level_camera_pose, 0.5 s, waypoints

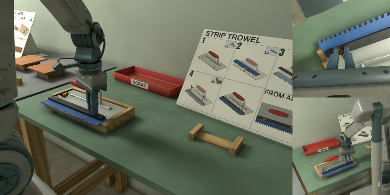R -159 337 681, 0 100 0, -60 0 80, 12. Base. Camera 396, 1 40 92, 100 -1 0
R460584420500600500440500580012 B500500500

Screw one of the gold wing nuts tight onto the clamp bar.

R460584420500600500536500593042
